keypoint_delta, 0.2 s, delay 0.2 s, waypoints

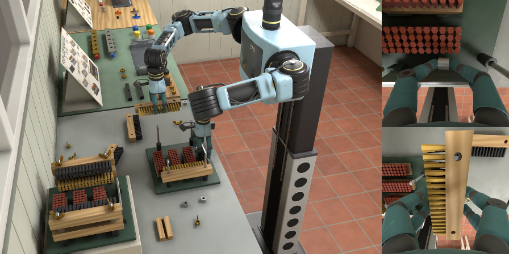R -143 930 1419, 0 100 0, -23 0 97, 51, tips 19 -32 130, 19 36 131, -19 36 131, -19 -32 131. L 30 1062 1308, -5 100 -1, -23 0 97, 13, tips 19 12 129, 19 -17 132, -19 -51 131, -19 51 132. Base. Camera 1115, -1 59 81, 100 1 0

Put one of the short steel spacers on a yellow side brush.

R501500500494499514502499486t500523494i500461487m500461487r500534487 L500457492504500497502500506t500501502i500505499m500500500r500500500 B500500500
